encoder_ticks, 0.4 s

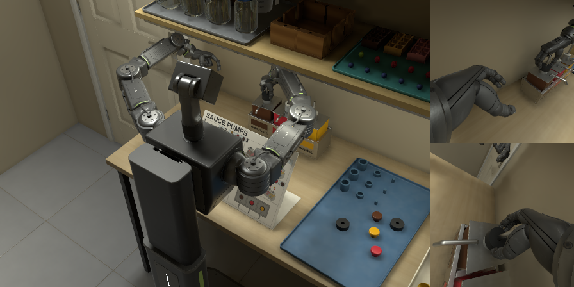R joints 90 2 -83 53 92 -58 -10, 626 107 194, 0 0 -100, 50 86 0, 39, tips 11 11 104, 20 63 105, 5 63 105, -8 36 47, -18 36 43. L joints 98 66 -97 67 139 -63 -11, 580 359 243, -16 -62 -76, -97 26 0, 49, tips 13 -8 104, 20 -70 106, 5 -70 106, -8 -34 55, -18 -33 50. Torso joints 735. Base. Camera -767 -805 1391, 56 50 -66, 62 -78 -6
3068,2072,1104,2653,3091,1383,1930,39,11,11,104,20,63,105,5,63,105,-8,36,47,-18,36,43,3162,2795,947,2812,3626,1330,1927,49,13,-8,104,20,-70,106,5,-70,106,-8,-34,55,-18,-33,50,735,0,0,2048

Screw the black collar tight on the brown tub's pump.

3074,2082,1090,2681,3065,1394,1996,24,13,25,102,19,56,104,5,57,104,-9,36,47,-18,36,43,3162,2796,947,2813,3625,1330,1928,49,13,-8,105,20,-70,106,5,-70,105,-8,-34,55,-18,-32,50,735,0,0,2048
